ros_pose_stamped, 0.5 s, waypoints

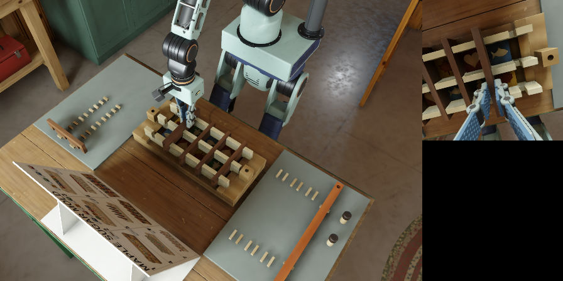R 420 6 101, -1 1 -100, 1 -100 -1, 11. Base. Camera 935 483 999, -46 -34 -82, -61 79 1
pose: {position: {x: 0.4205, y: 0.0057, z: 0.1007}, orientation: {x: -1.000, y: -0.003, z: 0.005, w: 0.003}}
gripper: {position: 0.0109}
base: {forward: 0.0000, left: 0.0000, turn_left: 0.000}

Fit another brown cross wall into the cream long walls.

pose: {position: {x: 0.4207, y: 0.0057, z: 0.0792}, orientation: {x: -1.000, y: 0.000, z: 0.001, w: 0.001}}
gripper: {position: 0.0070}
base: {forward: 0.0001, left: -0.0002, turn_left: 0.000}
